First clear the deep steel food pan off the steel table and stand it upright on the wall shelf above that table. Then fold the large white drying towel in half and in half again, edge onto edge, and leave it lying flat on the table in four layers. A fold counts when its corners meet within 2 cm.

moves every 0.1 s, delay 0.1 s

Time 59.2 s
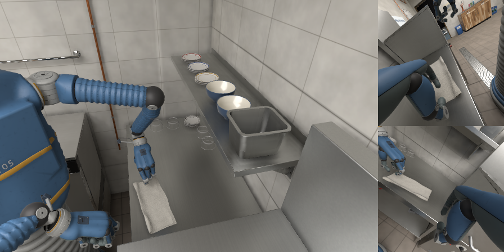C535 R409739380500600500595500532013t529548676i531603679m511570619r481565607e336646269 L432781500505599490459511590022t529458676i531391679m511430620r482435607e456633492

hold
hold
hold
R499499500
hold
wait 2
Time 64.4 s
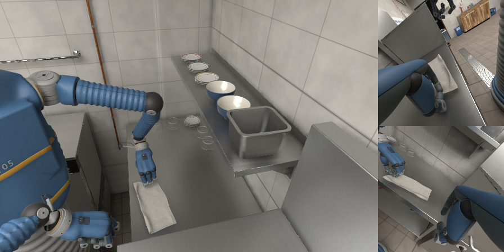C535 R409739380500600500595500532013t529548676i531603679m511570619r481565607e337646269 L433790499506599487460514591000t530439674i535420674m511430615r482435602e454641494

Lt502487495m500500495r500500495
Li502511495m500500495r500499495
L498498500501500500500t502489495i501507496m500500498r500500498
L498495500502500501500t501502500i499493500m499500503r500500504
L498492500503500501500t501513502i497477503r500501509
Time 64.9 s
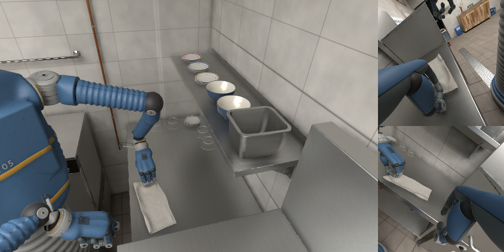C535 R409739380500600500595500532013t529548676i531603679m511570619r481565607e337646269 L433789499505599488460513591000t529439675i534419675m511430610r482435597e454640493

L498489500504500501500t500519501i497479502r500501509
L498489500503500501500i498483502m500500504
L498491500503500501500i499490501r500500502
L499494501t500503500m500500504
Lm500500504
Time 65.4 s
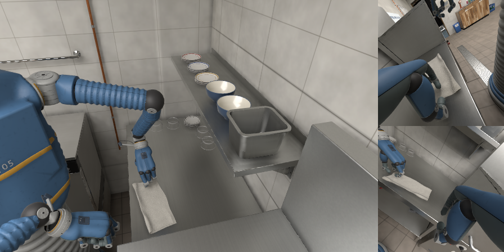C535 R409739380500600500595500532013t529548676i531603679m511570619r481565607e337646269 L432786500504600493460508591021t529458676i531393679m511430616r482436606e455635490

hold
hold
L498498499
hold
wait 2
L498502499
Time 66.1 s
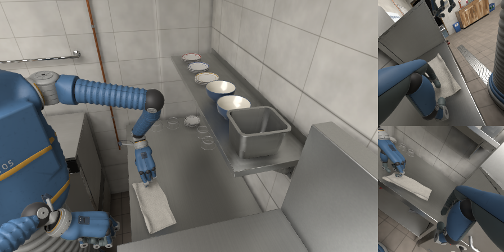C535 R409739380500600500595500532013t529548676i531603679m511570619r481565607e337646269 L432786500503600493460508591022t529458676i531392679m511430619r482436606e455635490

L497505498
L497507497
L497505497
L498502498
hold
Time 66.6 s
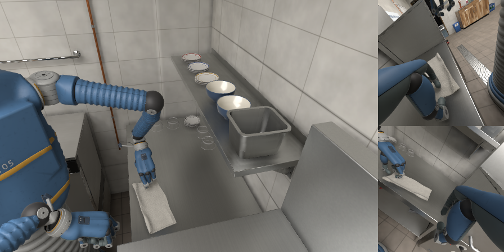C535 R409739380500600500595500532013t529548676i531603679m511570619r481565607e337646269 L432789499503600493460508591022t529458676i531392679m511430619r482436606e455638490

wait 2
L498500500
L498501500
L499501499
L499501499
L499501499
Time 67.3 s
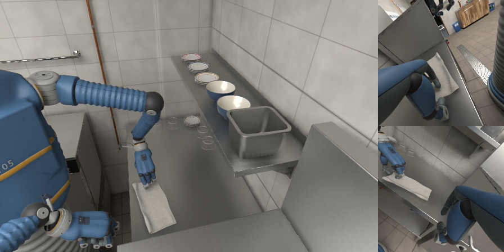C535 R409739380500600500595500532013t529548676i531603679m511570619r481565607e337646269 L432789499503600493460508591022t529458676i531392679m511430619r482436606e455638490

hold
L499501499
Lt501500501
Li499500500
L499501500500500500500
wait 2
Lt500495501i500504500
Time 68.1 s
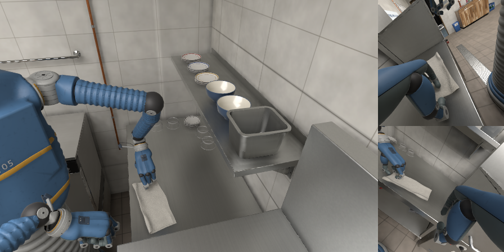C535 R409739380500600500595500532013t529548676i531603679m511570619r481565607e337646269 L432790499503600494460507591021t529458676i531392678m511430619r482436606e455638489

Li501505500
Lt500495500i501505500
Lt500497500i501505500
Li500505500
L498500499
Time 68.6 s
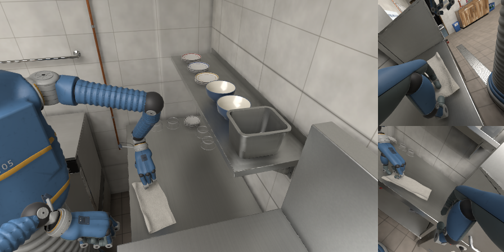C535 R409739380500600500595500532013t529548676i531603679m511570619r481565607e337646269 L432790499503600493460507591012t529453676i532399678m511430619r482436606e455638489

Lt500498500i500504500
L498501499t500497500i500504500
Lt500497500i500504500
Lt500496500i500504500
Li500504501
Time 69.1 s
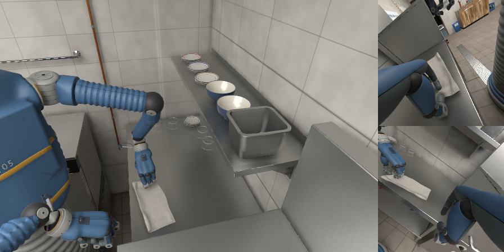C535 R409739380500600500595500532013t529548676i531603679m511570619r481565607e337646269 L432790499503600493460507591007t529450676i532404678m511430619r482436606e455638489

Lt500496501i500504501
Lt500496501i500504501
Lt501496500i500498500
Lt501496499
Lt501496499
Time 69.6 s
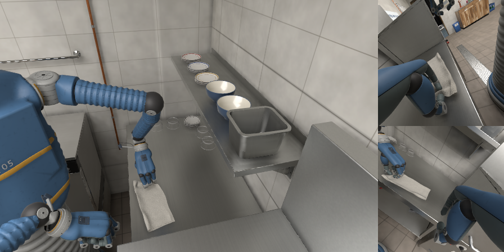C535 R409739380500600500595500532013t529548676i531603679m511570619r481565607e337646269 L432790499503600493460507591001t529445676i533406678m511430619r482436606e455639489

Lt500496500
hold
Lt500496500
hold
Lt500497500
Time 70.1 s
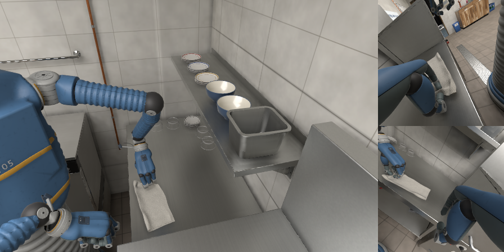C535 R409739380500600500595500532013t529548676i531603679m511570619r481565607e337646269 L432790499503600493460507591000t529441676i533405677m511430619r482436606e455639490

Lt500497500
L499501500
Lt500497500
Lt500497500i499499501
hold
Lt501497500
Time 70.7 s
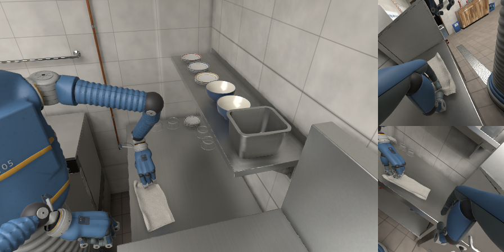C535 R409739380500600500595500532013t529548676i531603679m511570619r481565607e337646269 L432790499503600493460507591000t529438676i532405677m511430619r482436606e455639490

Lt501497500
Lt501497500
Lt501497500i500499501
Lt501496500
L499500499
Lt500496500
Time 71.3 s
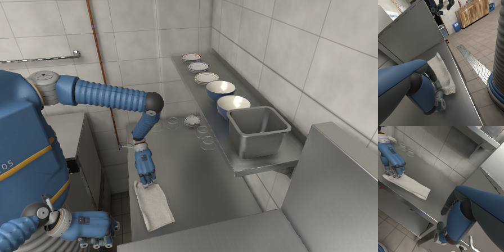C535 R409739380500600500595500532013t529548676i531603679m511570619r481565607e337646269 L432790499503600493460508591000t529435676i533404678m511430619r482436606e455639490

L499501499t500496500
Lt501498499i500502500
Lt502492495i501508497m500500496r500499496
Lt503486492i502514494m500501495r500500495
L498500500t503485492i502515494m500501495r500500495
Li502513495m500500495r500500495
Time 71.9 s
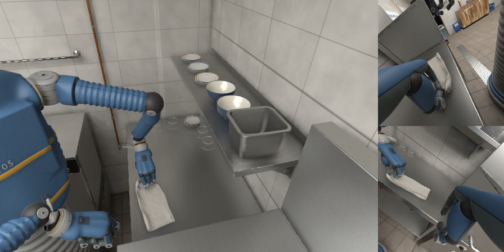C535 R409739380500600500595500532013t529548676i531603679m511570619r481565607e337646269 L432790499503600493460508591000t529432675i533407676m511431615r482435602e455639490

L498500500m500500495r500500495
L498501500m500500495r500499495
Lm500500495r500499496
Lm500500495r500499496
Lm500500495r500499496
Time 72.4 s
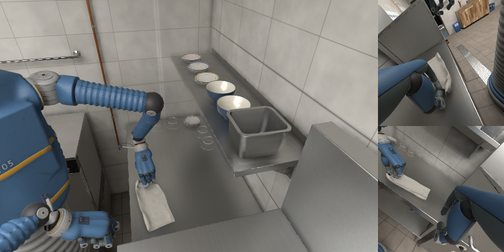C535 R409739380500600500595500532013t529548676i531603679m511570619r481565607e337646269 L432790499503600493460508591000t529432675i533407676m511431607r482434595e455639490

Lm500499496r500499497
Lr500498498
Lm500498498r500498498
Lm500498498
L498502500
hold
